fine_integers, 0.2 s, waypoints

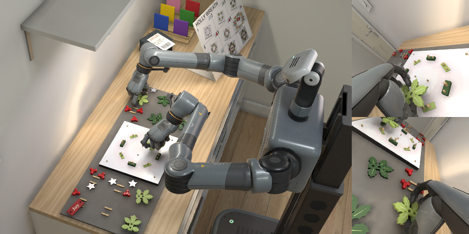R 668 -238 14, -1 -13 -99, 33 93 -13, 23, tips 16 19 108, 26 73 109, 6 44 64, -13 42 57. L 515 25 61, 1 2 -100, -62 -79 -2, 23, tips 17 -19 108, 26 -73 109, 6 -45 63, -14 -42 56. Base. Camera 241 1154 1486, 12 -67 -73, -96 -26 7
66833,-23810,1352,5316,30792,-2088,2285,1648,1899,10776,2633,7264,10887,560,4405,6419,-1348,4212,5694,51549,2451,6121,-29461,10205,31,2304,1659,-1913,10782,2632,-7255,10892,560,-4480,6349,-1353,-4250,5647,0,0,0

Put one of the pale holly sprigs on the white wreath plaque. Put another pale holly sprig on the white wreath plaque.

66855,-23779,1403,5399,30782,-2106,861,1768,2455,10582,2535,6584,10668,560,4406,6479,-1331,4177,5709,50830,72,5628,-29622,10364,-2,832,1829,-2457,10678,2634,-6578,10680,560,-4430,6416,-1329,-4176,5697,12,0,-1
